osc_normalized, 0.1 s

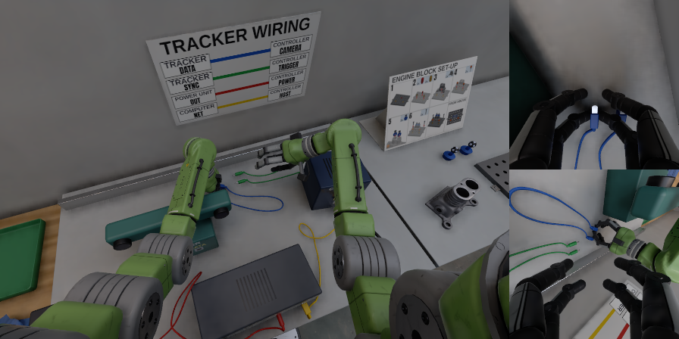R 566 -95 1040, 24 71 -66, -25 71 66, 59, tips 18 -38 147, 18 38 147, -18 21 147, -18 -21 147. L 569 102 864, 0 1 -100, 97 -22 0, 20, tips 18 18 146, 18 -17 146, -18 -11 145, -18 13 145. Base. Head -6 55. Camera 105 -8 1670, 57 -6 -82, -11 -99 0

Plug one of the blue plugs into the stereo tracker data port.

[-0.011, 0.063, -0.063, -0.012, 0.015, 0.073, 0.05, 0.000, 0.000, 0.000, 0.000, 0.000, 0.000, 0.000, 0.000, 0.000, 0.000, 0.000, 0.000, 0.004, 0.000, 0.074, -0.005, -0.005, 0.007, 0.68, 0.000, 0.000, 0.000, 0.000, 0.000, 0.000, 0.000, 0.000, 0.000, 0.000, 0.000, 0.000, 0.000, 0.000, 0.000, 0.000, 0.000]
